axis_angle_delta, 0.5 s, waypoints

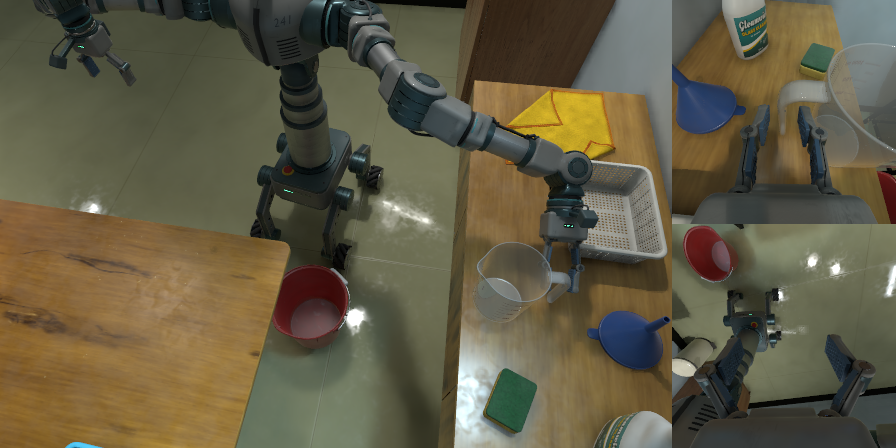R 395 -279 1026, 0 0 -100, 0 -100 0, 96. L 527 799 920, 86 21 -47, 24 -97 0, 36. Base. Camera 965 563 1712, -46 -23 -86, -36 93 -6

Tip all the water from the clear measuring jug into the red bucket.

right position: 0.0 0.0 0.0
left position: -7.0 -2.0 3.9; rotation: -0.53 0.26 -0.81 0.1
base: 0.0 0.0 0.0
